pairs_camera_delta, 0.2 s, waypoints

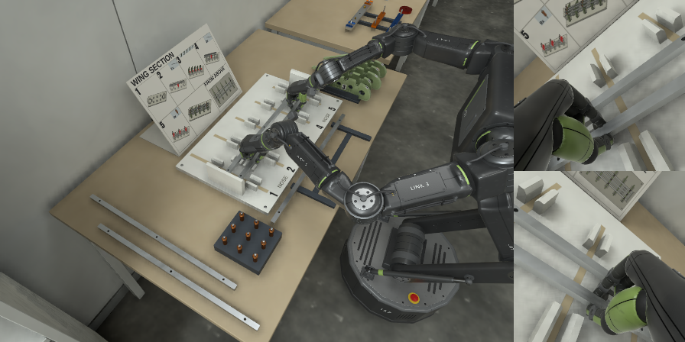R 149 -248 1304, -1 62 79, -85 -42 31, 1, tips 16 36 124, 16 59 125, 7 46 63, -10 43 56, -22 42 51. L -10 -43 1137, -2 62 78, 86 41 -30, 2, tips 16 -34 124, 16 -57 125, 6 -45 62, -10 -43 56, -22 -42 51. Base. Camera 884, 0 -62 -78

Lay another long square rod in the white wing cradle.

R: position x=+0 y=+0 z=+2 rotation rx=+0.0 ry=+0.1 rz=+0.1 grip=-1 thumb thumb_x=+2 thumb_y=+21 thumb_z=-9 index index_x=+4 index_y=-20 index_z=-9 middle middle_x=+0 middle_y=-1 middle_z=+1 ring ring_x=-1 ring_y=-1 ring_z=+0 little little_x=+0 little_y=+0 little_z=+0 | L: position x=+0 y=+2 z=+1 rotation rx=-0.1 ry=-0.1 rz=-0.1 grip=-2 thumb thumb_x=+5 thumb_y=-22 thumb_z=-8 index index_x=+3 index_y=+19 index_z=-8 middle middle_x=+0 middle_y=+0 middle_z=+0 ring ring_x=+0 ring_y=+0 ring_z=+0 little little_x=+0 little_y=+0 little_z=+0 | base forward=+0 left=+0 turn_left=+0.0
